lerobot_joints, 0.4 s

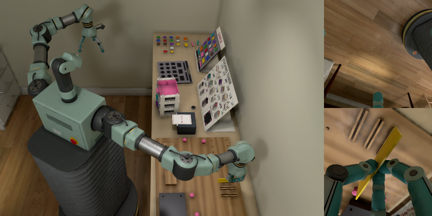R joints 80 101 -89 66 -115 99 -96, 213 -768 140, 0 -1 -100, -86 -51 1, 0, tips 0 -9 145, 5 4 145, -4 4 145. L joints 110 44 -99 75 -119 122 -100, 561 328 309, 0 0 -100, 0 -100 0, 142, tips 0 82 147, 71 -41 147, -71 -41 147. Torso joints 361. Base. Camera -562 -766 1391, 60 31 -74, 48 -88 2
{"right_j1.pos": 79.5, "right_j2.pos": 100.7, "right_j3.pos": -89.1, "right_j4.pos": 65.7, "right_j5.pos": -114.8, "right_j6.pos": 98.5, "right_j7.pos": -96.3, "right_grip.pos": 0, "right_thumb_x.pos": 0.0, "right_thumb_y.pos": -8.7, "right_thumb_z.pos": 145.4, "right_index_x.pos": 5.2, "right_index_y.pos": 3.7, "right_index_z.pos": 145.4, "right_middle_x.pos": -4.4, "right_middle_y.pos": 3.7, "right_middle_z.pos": 145.5, "left_j1.pos": 110.4, "left_j2.pos": 43.7, "left_j3.pos": -99.4, "left_j4.pos": 75.5, "left_j5.pos": -118.8, "left_j6.pos": 121.6, "left_j7.pos": -100.3, "left_grip.pos": 100, "left_thumb_x.pos": 0.0, "left_thumb_y.pos": 82.0, "left_thumb_z.pos": 146.6, "left_index_x.pos": 71.1, "left_index_y.pos": -41.0, "left_index_z.pos": 146.5, "left_middle_x.pos": -71.1, "left_middle_y.pos": -41.0, "left_middle_z.pos": 146.5, "t1.pos": 361.3, "forward.pos": 0.0, "left.pos": 0.0, "turn_left.pos": 0.0}

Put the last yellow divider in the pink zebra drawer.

{"right_j1.pos": 79.5, "right_j2.pos": 101.2, "right_j3.pos": -87.3, "right_j4.pos": 71.5, "right_j5.pos": -116.4, "right_j6.pos": 100.4, "right_j7.pos": -88.2, "right_grip.pos": 29, "right_thumb_x.pos": 0.0, "right_thumb_y.pos": 19.9, "right_thumb_z.pos": 124.7, "right_index_x.pos": -28.5, "right_index_y.pos": -16.6, "right_index_z.pos": 110.7, "right_middle_x.pos": 28.0, "right_middle_y.pos": -16.0, "right_middle_z.pos": 110.2, "left_j1.pos": 110.4, "left_j2.pos": 43.8, "left_j3.pos": -99.4, "left_j4.pos": 75.5, "left_j5.pos": -118.8, "left_j6.pos": 121.6, "left_j7.pos": -100.3, "left_grip.pos": 100, "left_thumb_x.pos": 0.0, "left_thumb_y.pos": 82.0, "left_thumb_z.pos": 146.6, "left_index_x.pos": 71.1, "left_index_y.pos": -41.0, "left_index_z.pos": 146.5, "left_middle_x.pos": -71.1, "left_middle_y.pos": -41.1, "left_middle_z.pos": 146.5, "t1.pos": 361.2, "forward.pos": -0.2, "left.pos": -0.1, "turn_left.pos": 0.0}
